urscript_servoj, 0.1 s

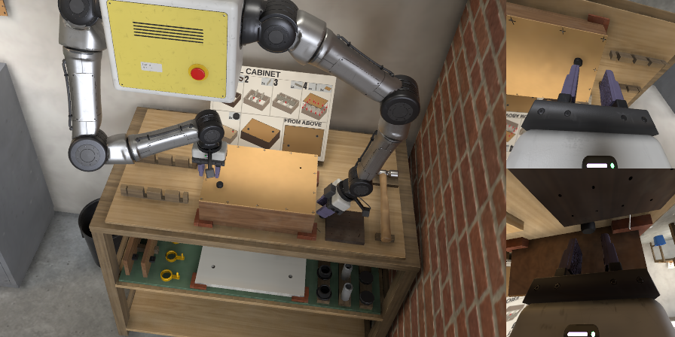R joints -3 67 -86 79 -3 20 3, 38 -438 62, 0 53 -85, -100 1 0, 34. L joints -25 4 -75 113 -24 -101 69, -10 -77 228, 0 0 -100, 0 100 0, 36. Torso joints 612. Base. Camera -1106 -268 1416, 69 4 -73, 11 -99 5
servoj([-0.0469, 1.1667, -1.5084, 1.3750, -0.0587, 0.3505, 0.0477]) # right
rq_move(164) # right
servoj([-0.4428, 0.0739, -1.3128, 1.9722, -0.4117, -1.7624, 1.2037]) # left
rq_move(156) # left
set_torso([0.612])
set_base([0.000, 0.000, 0.0000])

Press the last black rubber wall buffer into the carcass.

servoj([-0.0463, 1.1661, -1.5089, 1.3762, -0.0592, 0.3472, 0.0486]) # right
